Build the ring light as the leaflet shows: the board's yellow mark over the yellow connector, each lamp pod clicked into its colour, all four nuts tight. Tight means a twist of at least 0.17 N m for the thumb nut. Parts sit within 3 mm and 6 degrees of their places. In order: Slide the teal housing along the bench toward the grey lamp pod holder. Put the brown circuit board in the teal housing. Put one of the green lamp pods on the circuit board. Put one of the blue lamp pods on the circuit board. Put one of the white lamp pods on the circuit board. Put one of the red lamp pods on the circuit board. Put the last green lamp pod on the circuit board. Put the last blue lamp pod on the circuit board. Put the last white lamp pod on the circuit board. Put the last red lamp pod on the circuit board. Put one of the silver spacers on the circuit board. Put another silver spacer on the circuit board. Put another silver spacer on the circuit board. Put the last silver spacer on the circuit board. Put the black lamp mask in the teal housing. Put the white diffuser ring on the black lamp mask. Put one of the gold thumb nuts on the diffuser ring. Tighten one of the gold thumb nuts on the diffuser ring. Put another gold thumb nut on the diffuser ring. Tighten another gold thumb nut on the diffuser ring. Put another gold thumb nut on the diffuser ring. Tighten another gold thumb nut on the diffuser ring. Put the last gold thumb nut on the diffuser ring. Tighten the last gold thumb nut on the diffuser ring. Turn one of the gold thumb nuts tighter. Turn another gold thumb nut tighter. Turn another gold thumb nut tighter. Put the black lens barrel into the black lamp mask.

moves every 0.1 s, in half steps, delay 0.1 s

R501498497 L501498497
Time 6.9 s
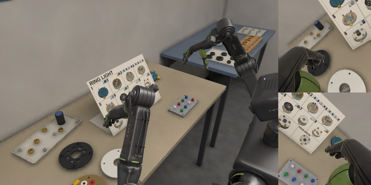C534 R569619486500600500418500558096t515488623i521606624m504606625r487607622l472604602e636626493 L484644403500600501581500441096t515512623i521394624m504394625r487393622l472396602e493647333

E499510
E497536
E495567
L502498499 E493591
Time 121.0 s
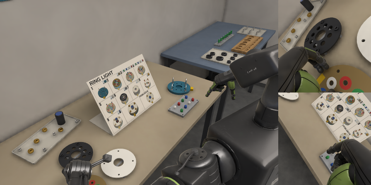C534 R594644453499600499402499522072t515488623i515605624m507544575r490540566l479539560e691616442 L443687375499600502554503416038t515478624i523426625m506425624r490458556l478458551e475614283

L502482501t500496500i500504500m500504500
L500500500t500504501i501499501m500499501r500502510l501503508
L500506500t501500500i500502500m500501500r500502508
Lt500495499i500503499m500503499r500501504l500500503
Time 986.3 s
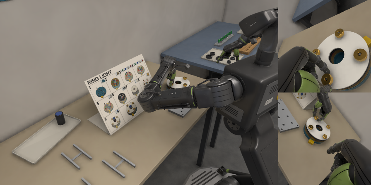C534 R633644543499600499402499521072t515488623i515605624m507544575r490540567l479539559e731617533 L552678541501600500476501403008t509469624i522437625m507456572r490459564l479460557e511648451

Li501511498
Lt496497500i504502500
Lt495500500i505499500
Lt496502500i504497500
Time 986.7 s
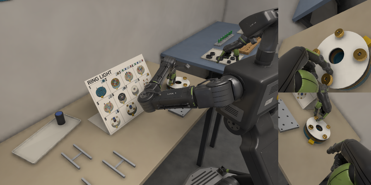C534 R633644543499600499402499521072t515488623i515605624m507544575r490540567l479539559e731617533 L552678541501600500476501403002t503465624i528441625m507456572r490459564l479460557e511648451

Lt500505500i499495500
Lt508508500i492492500
Lt514508500i486493500
Lt515505500i486495500
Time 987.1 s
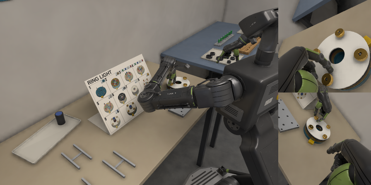C534 R633644543499600499402499521072t515488623i515605624m507544575r490540567l479539559e731617533 L552678541501600500476501403009t502470625i528436625m507456572r490459564l479460557e511648451

Lt510500499i492501499
Lt504493499i497507499
Lt501489498i501511498
Lt498490498i501510498
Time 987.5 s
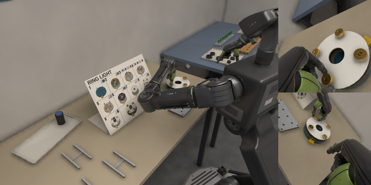C534 R633644543499600499402499521072t515488623i515605624m507544575r490540567l479539559e731617533 L552678541501600500476501403012t517472624i515434625m507456572r490459564l479460557e511648451

hold
Lt497492498i502509498
Lt496491498i504510498
Lt495490498i505510498
Lt495489498i506511498
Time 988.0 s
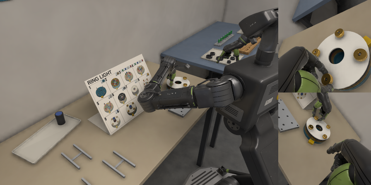C534 R633644543499600499402499521072t515488623i515605624m507544575r490540567l479539559e731617533 L552678541501600500476501403009t514470624i517436625m507456572r490459564l479460557e511648451

Lt496488498i505511497
Lt497487498i503511497
Lt498487499i501511498
Lt496496500i503502500
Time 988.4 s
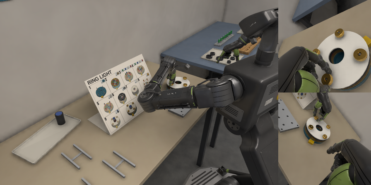C534 R633644543499600499402499521072t515488623i515605624m507544575r490540567l479539559e731617533 L552678541501600500476501403005t506467624i526439625m507456572r490459564l479460557e511648451

Lt495499500i504500500
L498500499t495501500i504497500
Lt498503500i501496500
Lt505506499i495493500
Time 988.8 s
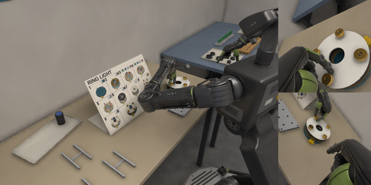C534 R633644543499600499402499521072t515488623i515605624m507544575r490540567l479539559e731617533 L551678541501600500476501403003t500466625i531440625m507456572r490459564l479460557e511648451

Lt512508499i488492500
Lt516507499i485494500
Lt512503500i489499500
Lt506496499i495505499
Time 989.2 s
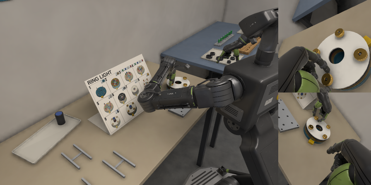C534 R633644543499600499402499521072t515488623i515605624m507544575r490540567l479539559e731617533 L552678541501600500476501403015t510473624i520431625m507456572r490459564l479460557e511648451

Lt502490499i500510499
Lt501489498i502511498
Lt498491498
Lt497492498i502509498
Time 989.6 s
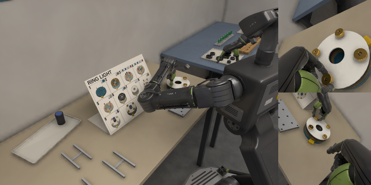C534 R633644543499600499402499521072t515488623i515605624m507544575r490540567l479539559e731617533 L552678541501600500476501403010t516470624i515435625m507456572r490459564l479460557e511648451

Lt496491498i503509497
Lt495491498i504510497
Lt495490498i505510497
Lt496488498i505511497
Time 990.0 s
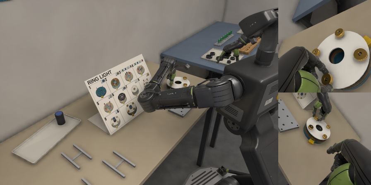C534 R633644543499600499402499521072t515488623i515605624m507544575r490540567l479539559e731617533 L552678541501600500476501403009t512470624i518436625m507456572r490459564l479460557e511648451

Lt496487499i504512498
Lt498487499i502512498
Li500511498
Lt496498499i503501499
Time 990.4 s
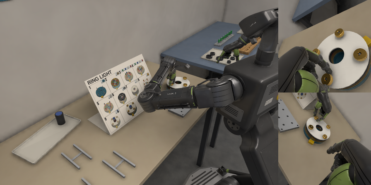C534 R633644543499600499402499521072t515488623i515605624m507544575r490540567l479539559e731617533 L552678541501600500476501403003t504466625i526440626m507456572r490459564l479460557e511648451

Lt495501499i505498499
Lt496502500i503496500
Lt502505500i498494500
Lt510508500i491492500
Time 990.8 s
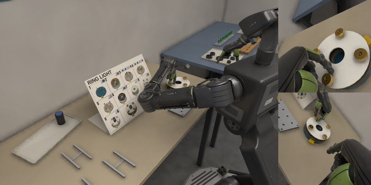C534 R633644543499600499402499521072t515488623i515605624m507544575r490540567l479539559e731617533 L551678541501600500476501403005t499467624i531439625m507456572r490459564l479460557e511648451

Lt515508500i485493500
Lt514504499i488497500
Lt508499499i493502500
Lt503492499i498508499
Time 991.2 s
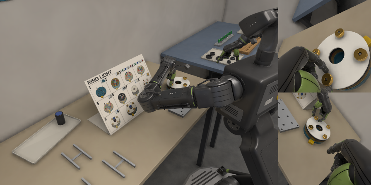C534 R633644543499600499402499521072t515488623i515605624m507544575r490540567l479539559e731617533 L552678541501600500476501403016t513474624i517431625m507456572r490459564l479460557e511648451

Lt501489498i501511498
Lt498491498i501510498
Li502509498
Lt497492498i503509498
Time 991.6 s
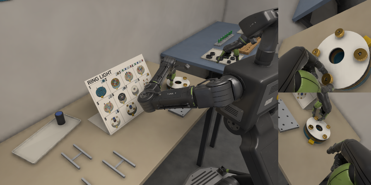C534 R633644543499600499402499521072t515488623i515605624m507544575r490540567l479539559e731617533 L552678541501600500476501403009t515470624i515435625m507456572r490459564l479460557e511648451

Lt496491499i504510498
Lt495490499i505510498
Lt495489498i505511497
L499500497t496488498i504511497
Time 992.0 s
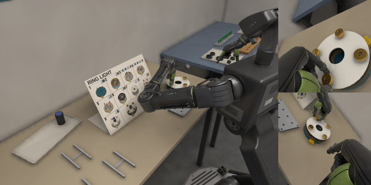C534 R633644543499600499402499521072t515488623i515605624m507544575r490540567l479539559e731617533 L552678541501600500476501403008t510469625i521436626m507456572r490459564l479460557e511648451

Lt497487498i502512497
Li501511498
Lt496497500i503502500
Lt495500500i504499500
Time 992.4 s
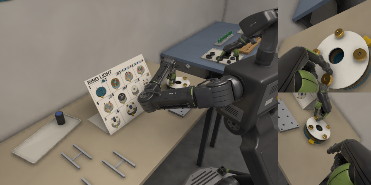C534 R633644543499600499402499521072t515488623i515605624m507544575r490540567l479539559e731617533 L552678541501600500476501403002t503465624i527441625m507456572r490459564l479460557e511648451

Lt495501500i504497500
Lt500504500i501495500
Lt507507500i494493500
Lt514508500i487492500
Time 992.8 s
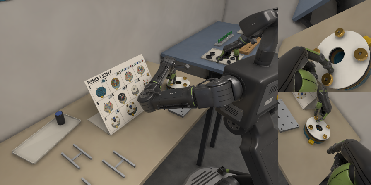C534 R633644543499600499402499521072t515488623i515605624m507544575r490540567l479539559e731617533 L552679541501600500476501403006t499468625i530437625m507456572r490459564l479460557e511648451

Lt515506500i485495500
Lt511501499i491500499
Lt505495499i496506499
Lt502490498i501510498
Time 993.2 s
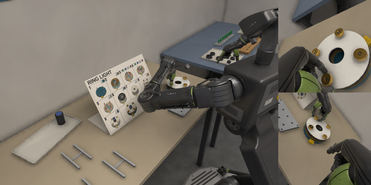C534 R633644543499600499402499521072t515488623i515605624m507544575r490540567l479539559e731617533 L552679541501600500476501403014t516473624i515432625m507456572r490459564l479460557e511648451

Lt500489498i501511498
Lt498492498
hold
Lt498492498i502509498
Lt498492498i503509498
Lt497492498
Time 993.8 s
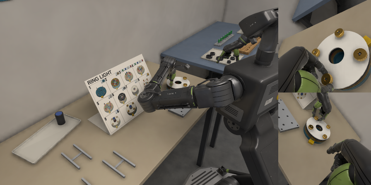C534 R633644543499600499402499521072t515488623i515605624m507544575r490540567l479539559e731617533 L552679541501600500476501403009t515470624i515435625m507456572r490459564l479460557e511648451

Lt497491498i503509498
hold
Lt498491498
Li502509497
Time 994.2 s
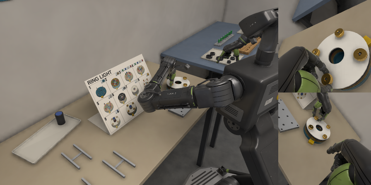C534 R633644543499600499402499521072t515488623i515605624m507544575r490540567l479539559e731617533 L552679541501600500476501403009t512470624i519436625m507456572r490459564l479460557e511648451

Lt498502500i502498500
Lt498505500i502496500
Li500496500
Lt502503500i498497500
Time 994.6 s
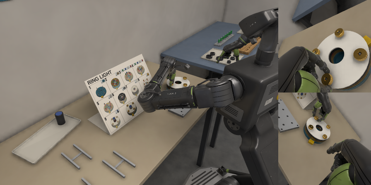C534 R633644543499600499402499521072t515488623i515605624m507544575r490540567l479539559e731617533 L552679541501600500476501403012t510471624i521434625m507456572r490459564l479460557e511648451

Lt505502500i495498500
Lt507501500i494499500
Lt505499500i496501500
Lt503495499i499504499
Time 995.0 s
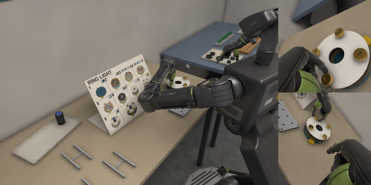C534 R633644543499600499402499521072t515488623i515605624m507544575r490540567l479539559e731617533 L552679541501600500476501403017t514475624i516431625m507456572r490459564l479460557e511648451

Lt501491499i501509499
Lt500489498i501511498
Lt498491499i501510499
Li501509498
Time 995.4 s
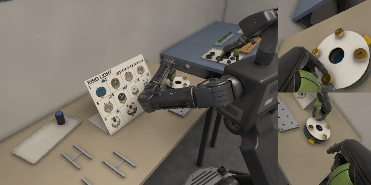C534 R633644543499600499402499521072t515488623i515605624m507544575r490540567l479539559e731617533 L552679541501600500476501403010t517470624i515435625m507456572r490459564l479460557e511648451

hold
Lt498492498
hold
Li502509498
